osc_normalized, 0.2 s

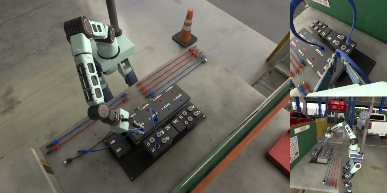R 593 -183 217, 35 46 -82, 80 -61 0, 16. Base. Camera 881 -370 1161, -39 31 -87, 63 78 -1

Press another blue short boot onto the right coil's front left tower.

[0.091, 0.105, -0.049, 0.019, -0.018, 0.069, 0.89, 0.000, 0.000, 0.000]
